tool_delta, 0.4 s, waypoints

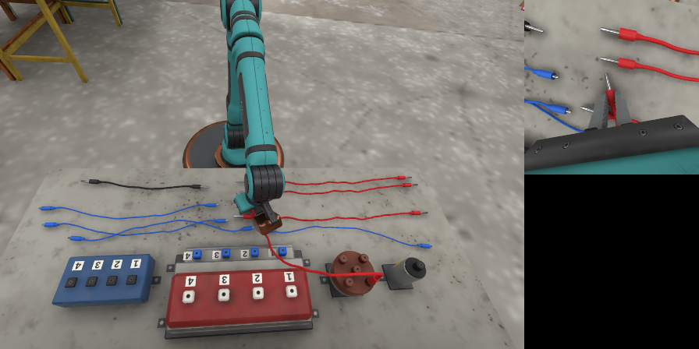R 14 702 382, -13 97 22, 87 0 50, 14. Base. Camera 720, 6 81 59, 100 -8 0

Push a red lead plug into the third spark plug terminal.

R511463360500447507487 B500500500
